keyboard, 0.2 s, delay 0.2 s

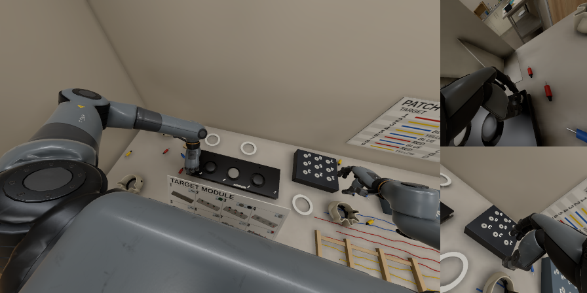R 500 578 196, -1 100 0, 27 0 96, 52, tips 17 12 124, 27 81 124, 6 81 125, -13 40 67. L -142 698 311, 0 100 0, 3 0 100, 14, tips 16 -25 123, 25 -66 125, 6 -45 64, -14 -42 56. Base. Head 17 57. Camera 755, 0 84 54, 100 0 0

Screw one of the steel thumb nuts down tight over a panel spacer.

R> x1 L> a1 r1 s1 e6 x13
